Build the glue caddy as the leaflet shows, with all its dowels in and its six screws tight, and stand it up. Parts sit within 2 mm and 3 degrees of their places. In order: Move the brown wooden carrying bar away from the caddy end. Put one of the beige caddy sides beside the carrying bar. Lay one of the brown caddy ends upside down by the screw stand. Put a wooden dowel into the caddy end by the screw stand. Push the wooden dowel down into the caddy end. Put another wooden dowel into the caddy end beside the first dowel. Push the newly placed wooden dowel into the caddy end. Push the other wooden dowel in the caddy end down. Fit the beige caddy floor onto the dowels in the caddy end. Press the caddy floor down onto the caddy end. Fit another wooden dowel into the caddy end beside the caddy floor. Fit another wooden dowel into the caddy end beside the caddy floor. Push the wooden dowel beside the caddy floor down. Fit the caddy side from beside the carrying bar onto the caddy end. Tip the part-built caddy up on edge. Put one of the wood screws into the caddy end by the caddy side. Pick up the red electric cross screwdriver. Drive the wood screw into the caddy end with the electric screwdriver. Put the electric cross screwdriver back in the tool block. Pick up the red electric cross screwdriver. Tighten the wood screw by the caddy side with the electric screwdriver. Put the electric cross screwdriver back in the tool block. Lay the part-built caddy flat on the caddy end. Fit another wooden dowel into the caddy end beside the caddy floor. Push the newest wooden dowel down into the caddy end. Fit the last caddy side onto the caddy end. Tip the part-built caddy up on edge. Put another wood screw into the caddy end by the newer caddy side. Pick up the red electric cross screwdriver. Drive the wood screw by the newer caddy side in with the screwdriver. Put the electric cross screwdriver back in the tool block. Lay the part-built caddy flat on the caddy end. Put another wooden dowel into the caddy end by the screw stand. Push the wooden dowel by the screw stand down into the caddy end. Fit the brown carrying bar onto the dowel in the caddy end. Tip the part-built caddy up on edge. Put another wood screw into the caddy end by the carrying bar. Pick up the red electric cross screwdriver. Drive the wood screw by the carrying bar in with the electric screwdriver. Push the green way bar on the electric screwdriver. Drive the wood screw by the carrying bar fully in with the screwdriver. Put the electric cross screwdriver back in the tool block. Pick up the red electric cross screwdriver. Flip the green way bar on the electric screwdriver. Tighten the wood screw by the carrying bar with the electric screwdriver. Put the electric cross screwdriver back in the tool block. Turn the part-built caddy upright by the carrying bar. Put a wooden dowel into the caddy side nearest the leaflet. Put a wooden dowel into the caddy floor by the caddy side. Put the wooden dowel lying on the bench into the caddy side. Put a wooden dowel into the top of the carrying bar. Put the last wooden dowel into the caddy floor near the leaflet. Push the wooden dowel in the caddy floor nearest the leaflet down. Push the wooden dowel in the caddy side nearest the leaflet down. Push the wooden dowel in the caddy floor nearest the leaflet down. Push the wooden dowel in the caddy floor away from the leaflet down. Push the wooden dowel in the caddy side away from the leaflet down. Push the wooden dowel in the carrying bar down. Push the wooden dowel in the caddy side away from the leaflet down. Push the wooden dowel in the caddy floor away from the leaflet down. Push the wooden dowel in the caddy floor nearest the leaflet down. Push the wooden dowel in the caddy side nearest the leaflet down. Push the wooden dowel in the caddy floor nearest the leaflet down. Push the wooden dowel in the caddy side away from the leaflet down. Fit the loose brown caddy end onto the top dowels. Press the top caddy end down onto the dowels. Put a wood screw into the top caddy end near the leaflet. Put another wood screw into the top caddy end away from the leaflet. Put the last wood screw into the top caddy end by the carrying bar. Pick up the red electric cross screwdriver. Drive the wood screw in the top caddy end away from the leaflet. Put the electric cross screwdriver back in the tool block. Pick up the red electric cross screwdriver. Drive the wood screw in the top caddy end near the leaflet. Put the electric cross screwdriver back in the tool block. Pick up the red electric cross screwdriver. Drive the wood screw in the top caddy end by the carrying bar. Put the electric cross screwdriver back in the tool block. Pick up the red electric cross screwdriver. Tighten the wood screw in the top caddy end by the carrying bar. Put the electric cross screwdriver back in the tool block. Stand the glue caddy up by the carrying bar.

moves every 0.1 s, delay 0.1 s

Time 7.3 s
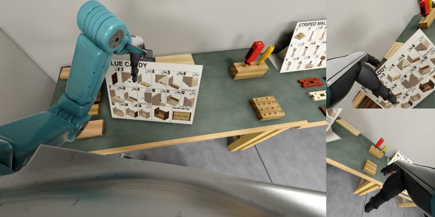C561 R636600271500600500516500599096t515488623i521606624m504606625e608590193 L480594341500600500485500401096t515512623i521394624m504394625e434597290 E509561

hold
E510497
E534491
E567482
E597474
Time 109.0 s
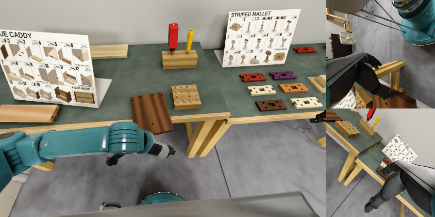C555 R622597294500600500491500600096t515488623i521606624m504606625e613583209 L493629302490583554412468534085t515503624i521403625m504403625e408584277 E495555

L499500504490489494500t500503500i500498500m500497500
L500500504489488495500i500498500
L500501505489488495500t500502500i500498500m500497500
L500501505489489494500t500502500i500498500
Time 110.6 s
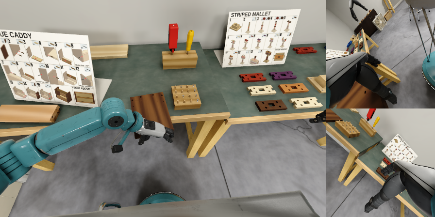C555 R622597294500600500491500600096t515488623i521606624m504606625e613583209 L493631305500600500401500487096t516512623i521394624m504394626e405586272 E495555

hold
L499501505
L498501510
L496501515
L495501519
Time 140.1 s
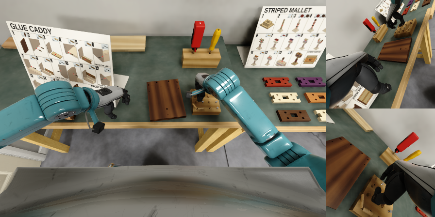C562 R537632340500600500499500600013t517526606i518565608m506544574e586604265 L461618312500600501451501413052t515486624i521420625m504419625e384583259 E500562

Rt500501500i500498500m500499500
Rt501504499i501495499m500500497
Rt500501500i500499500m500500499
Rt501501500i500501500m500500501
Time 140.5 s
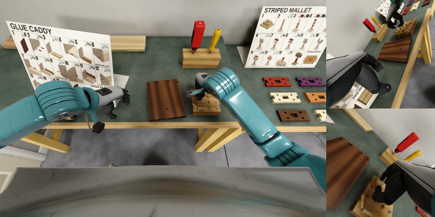C562 R537632340500600500499500600008t518530606i518562607m506543573e586604265 L461618312500600501451501413052t515486624i521420625m504419625e384583259 E500562

Rt500500501
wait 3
Ri500501501
Rt500495506i498507509
Rt501483515i497522517
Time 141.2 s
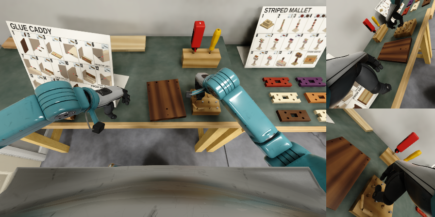C562 R537632340500600500499500600009t518530607i518564608m506543575e586604265 L461618312500600501451501413052t515486624i521420625m504419625e384583259 E500562

Rt501468516i498534514
Rt498466509i500529506
Rt499479503
Rt497489500
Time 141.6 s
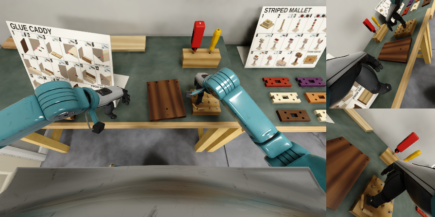C562 R537632340500600500499500600064t517493624i515601625m506543575e586604265 L461618312500600501451501413052t515486624i521420625m504419625e384583259 E500562

Ri500504499
Rt499497499
R499500500500499500500t499507501i499491501
R499500500501496498500t500513501i500484502
R499499501503492497500t500515501i500484501
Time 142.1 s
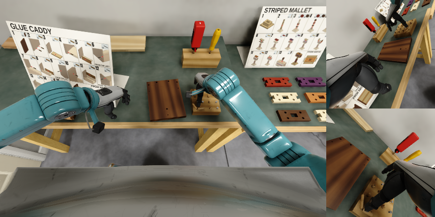C562 R537632340500600500498500600062t515493624i515598625m506543575e586604265 L461618312500600501451501413052t515486624i521420625m504419625e384583259 E500562

R499498501504489495500t500511500i500488500
R499498501505487494500t500511500i500489500
R500498501505486494500t500512500i500488500
R500498502505486494500t500511500i500488500
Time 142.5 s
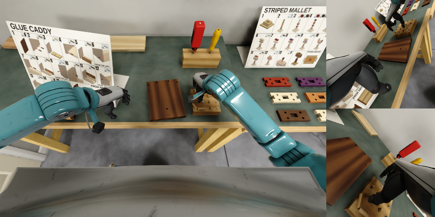C562 R537632341507600506483495598041t515507625i515583625m506543575e589603265 L461618312500600501451501413052t515486624i521420625m504419625e384583259 E500562

R499498502505486494500t500510500i500488500
R498498501505486495500t500509500i500487500
R500498501505486495500t500509500i500494500
R500499501505486494500t500510500i500495500
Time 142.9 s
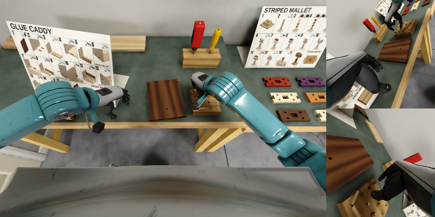C562 R537631342513598516462490592020t515520625i515568626m506543575e594601266 L461618312500600501451501413052t515486624i521420625m504419625e384583259 E500562

R500499501505486494500t500503499i500495499m500500499
R499498501505486494500t500501500i500498500
R499498502505486494500t500501500i500499500
R500498502505486494500t500507499i501495499
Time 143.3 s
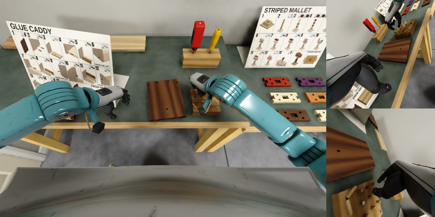C562 R537630343518594528441487579011t515527624i515562625m507543574e600597266 L461618312500600501451501413052t515486624i521420625m504419625e384583259 E500562

R500499501505486495500t500502500i500501500m500500501
R500498501505486495500t500502500i500502500
R500498501505486494500
R500498501505486494500
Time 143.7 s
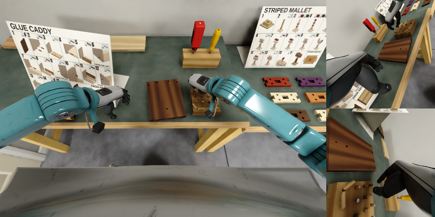C562 R537629344518591538426487566007t515530624i516562625m507543574e603594267 L461618312500600501451501413052t515486624i521420625m504419625e384583259 E500562

R501499501505486494500
R501499501505486494500
R500499501505486494500
R500499501505486494500
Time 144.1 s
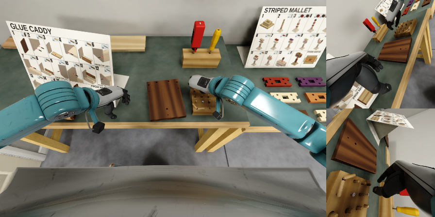C562 R537628345517585550412491546007t515531624i516563625m507543575e609588269 L461618312500600501451501413052t515486624i521420625m504419625e384583259 E500562

R501499502505486494500
R501499502505486494500
R500498501505486495500
R500502502504488495500
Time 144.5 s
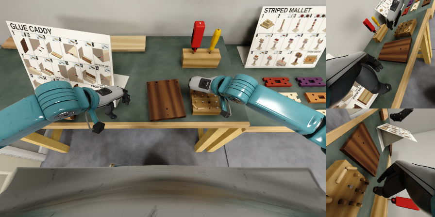C562 R537627346514580559404496528007t515531624i516563625m507543575e611584270 L461618312500600501451501413052t515486624i521420625m504419625e384583259 E500562

R500509503502492497500
R499514504501496498500
R499513503
R499509502
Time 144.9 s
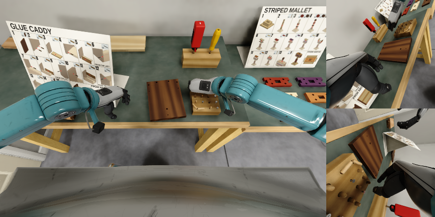C562 R536631347510577564401500516007t515531624i516563625m507543575e612583272 L461618312500600501451501413052t515486624i521420625m504419625e384583259 E500562

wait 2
R500500500
hold
R500501500
R499503500
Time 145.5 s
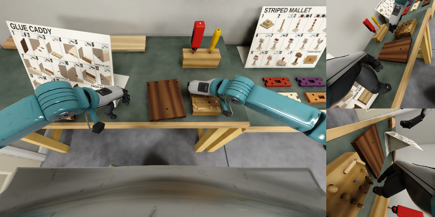C562 R536633348510577564401500516007t515531624i516563625m507543575e611583272 L461618312500600501451501413052t515486624i521420625m504419625e384583259 E500562

R499504500
R499505499
R500506499
R500507500
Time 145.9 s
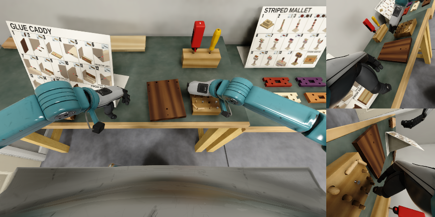C562 R536635348510577563401500516007t515531624i516563625m507543575e610584272 L461618312500600501451501413052t515486624i521420625m504419625e384583259 E500562

R500507500
R499506499
R499504499
R499503499
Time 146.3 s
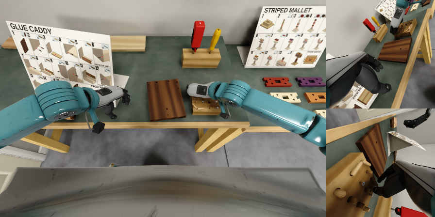C562 R536637347510577563401500516007t515531624i516563625m507543575e610585271 L461618312500600501451501413052t515486624i521420625m504419625e384583259 E500562

R500502499
R500502499
hold
hold
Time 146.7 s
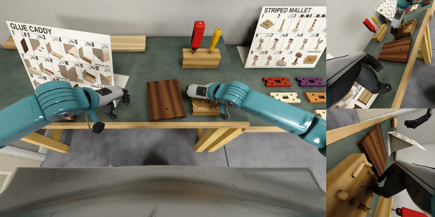C562 R536638347510576564401500516007t514531624i516563625m507543575e610586271 L461618312500600501451501413052t515486624i521420625m504419625e384583259 E500562

hold
Rt502500500
hold
Rt503500500
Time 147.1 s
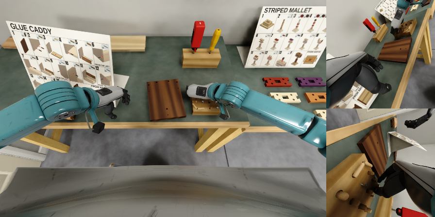C562 R536638347510577564401500516007t514531624i516563625m507543575e610586271 L461618312500600501451501413052t515486624i521420625m504419625e384583259 E500562

hold
hold
hold
hold
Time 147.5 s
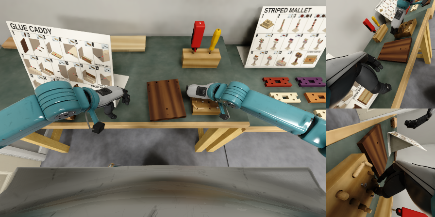C562 R536638347510576564401500516007t514531624i516563625m507543575e610586271 L461618312500600501451501413052t515486624i521420625m504419625e384583259 E500562

Rt504500500
Rt504500501
hold
R500501500
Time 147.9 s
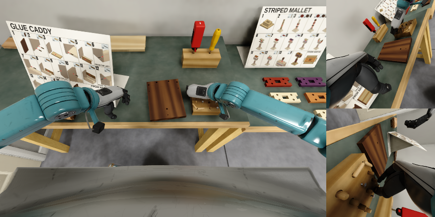C562 R535638347510576564401500516007t514531624i516563625m507543575e610586271 L461618312500600501451501413052t515486624i521420625m504419625e384583259 E500562

Rt504500500
hold
hold
R501502501t504500500
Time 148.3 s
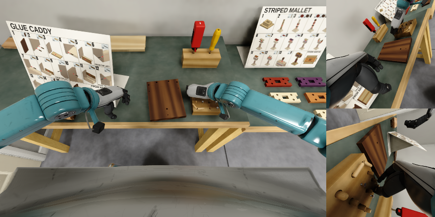C562 R536638347510576564401500516007t515531625i516563625m507543575e610586271 L461618312500600501451501413052t515486624i521420625m504419625e384583259 E500562

R502502501
hold
hold
hold
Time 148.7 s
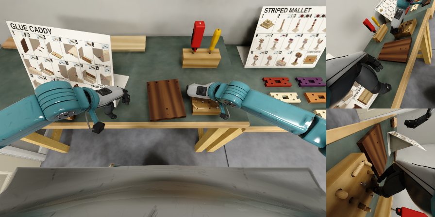C562 R536638348510576564401500516006t515532624i516563625m507543575e610585271 L461618312500600501451501413052t515486624i521420625m504419625e384583259 E500562

hold
Rt503499500
hold
hold
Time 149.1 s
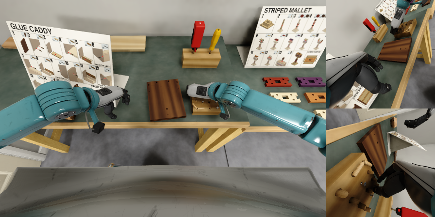C562 R536638348510576564401500516006t516532624i516563625m507543575e610585271 L461618312500600501451501413052t515486624i521420625m504419625e384583259 E500562

hold
Rt503498501
hold
hold
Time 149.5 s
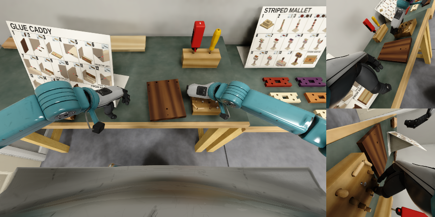C562 R536638348510576564401500516006t516532624i516563625m507543575e610585271 L461618312500600501451501413052t515486624i521420625m504419625e384583259 E500562

hold
Rt501503500i500497500
Rt500505500i500495500
hold
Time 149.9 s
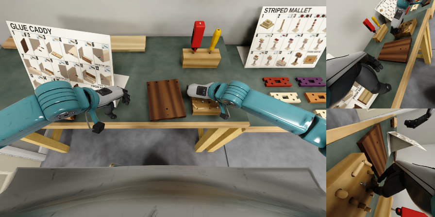C562 R536638347510576564401500516005t515532624i516561625m507543575e610585271 L461618312500600501451501413052t515486624i521420625m504419625e384583259 E500562

Rt500505500
Rt501505500i500500499
Rt501506500
Rt501504500
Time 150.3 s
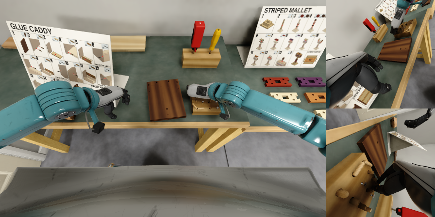C562 R536638347510576564401500516000t514537625i516560625m507543575e610585271 L461618312500600501451501413052t515486624i521420625m504419625e384583259 E500562

Rt502504498i501495499m500500499
Rt502506497i501491498m500500497
R500501501t502507497i501492498
R501498501m500500497
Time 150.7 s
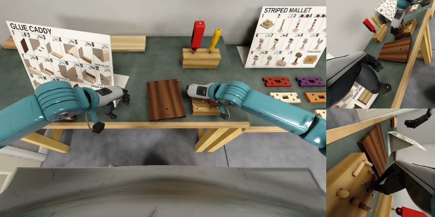C562 R536638347510576564401500516000t514538624i516560625m507543574e610585271 L461618312500600501451501413052t515486624i521420625m504419625e384583259 E500562

R501496501m500500497
R500494501t501506498m500500497
R500495500t501503499i501497499m500500497
R500497500m500500497
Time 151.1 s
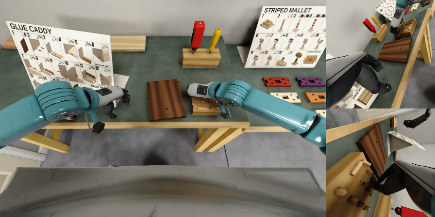C562 R536636348510577563401500516000t515539624i516558625m507544569e610585271 L461618312500600501451501413052t515486624i521420625m504419625e384583259 E500562

Ri500497500
hold
Rm500500501
R500499500
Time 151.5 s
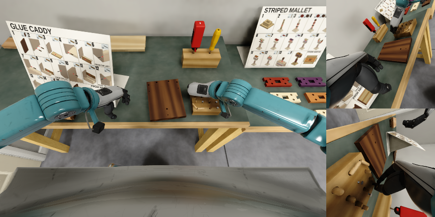C562 R536636348510577563401500516000t515539624i516558626m507544567e610585272 L461618312500600501451501413052t515486624i521420625m504419625e384583259 E500562

R500496500
R500494500
hold
hold
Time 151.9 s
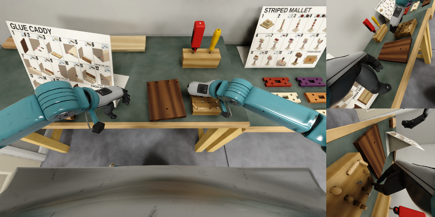C562 R536634348510577563401500516000t515539624i516558626m507544568e611584272 L461618312500600501451501413052t515486624i521420625m504419625e384583259 E500562

hold
R500497500
R500495500t500502500
hold
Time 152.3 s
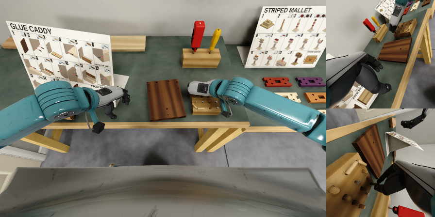C562 R536633348510577564401500516000t515538624i516558626m507544568e611584272 L461618312500600501451501413052t515486624i521420625m504419625e384583259 E500562

Rt500503499i501496498
hold
Rt500505499
R500499501
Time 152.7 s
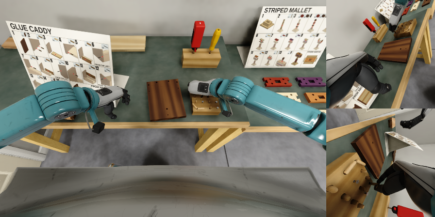C562 R536633348510577564401500516000t515538624i516557625m507544568e611583272 L461618312500600501451501413052t515486624i521420625m504419625e384583259 E500562

R498496502
R495494504
R490494507
R485495511
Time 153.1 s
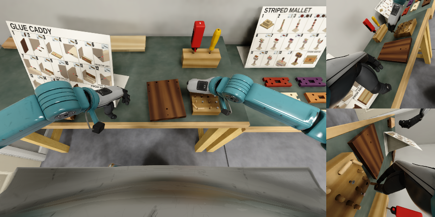C562 R534631349510577563401500516000t515539625i516558625m507544568e609584274 L461618312500600501451501413052t515486624i521420625m504419625e384583259 E500562

R481497512
R480499512
R480500513
R479501513
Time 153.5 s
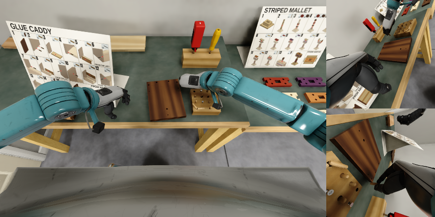C562 R525630355510577563401500516000t515539625i516558625m507544568e602586280 L461618312500600501451501413052t515486624i521420625m504419625e384583259 E500562

R479500513
R479501514
R479502514
R480504513
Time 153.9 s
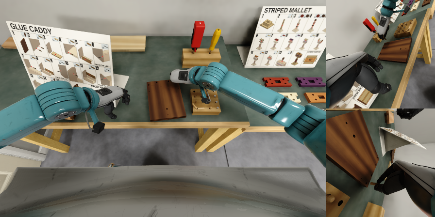C562 R516631361510577563401500516000t515539625i516558625m507544568e592587286 L461618312500600501451501413052t515486624i521420625m504419625e384583259 E500562

R481508512
R482511511
R485512508
R488509505
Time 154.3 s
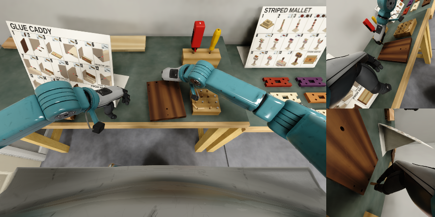C562 R509635365510577563401500516000t515539625i516558625m507544568e583589289 L461618312500600501451501413052t515486624i521420625m504419625e384583259 E500562

R492506503
R494504502
hold
hold
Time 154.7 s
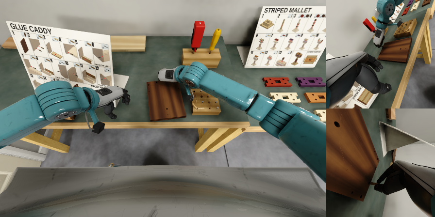C562 R506637366510577563401500516000t515539625i516558625m507544568e580589289 L461618312500600501451501413052t515486624i521420625m504419625e384583259 E500562

hold
R499503500
R499506500
R499504500
hold
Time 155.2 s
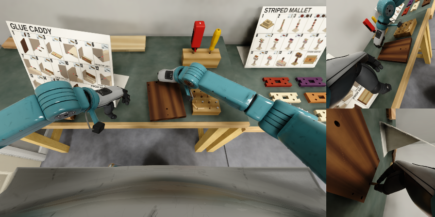C562 R506638366510577564401500516000t515539625i516558625m507544568e580590289 L461618312500600501451501413052t515486624i521420625m504419625e384583259 E500562

hold
R501502500
R502502500
hold
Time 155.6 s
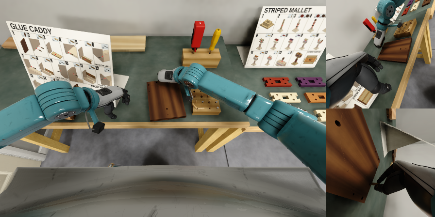C562 R506638366510577564401500516000t514539624i516558625m507544568e580590289 L461618312500600501451501413052t515486624i521420625m504419625e384583259 E500562

hold
R501501500
Rt502505498i500496499m500500499
Rt502506498i500495499
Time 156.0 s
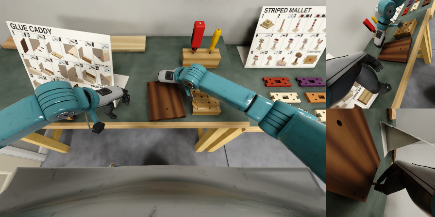C562 R506638366510577564401500516000t514539624i516558625m507544568e580590289 L461618312500600501451501413052t515486624i521420625m504419625e384583259 E500562

R501501500t502507498i501494499m500500498
R502501499m500501498
Rm500501498
hold
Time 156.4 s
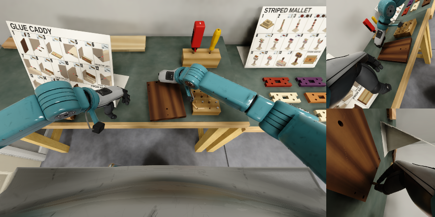C562 R506638366510577564401500516000t515540624i516558626m507544566e581590289 L461618312500600501451501413052t515486624i521420625m504419625e384583259 E500562

hold
R501500500
R502499500
hold
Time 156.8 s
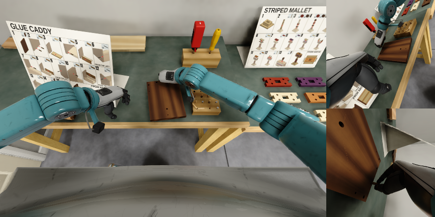C562 R507638366510577563401500516000t515540624i516558626m507545565e581590289 L461618312500600501451501413052t515486624i521420625m504419625e384583259 E500562

Rt501504499i500495499
Rt501503499i500496499m500499501
Rm500499502
hold
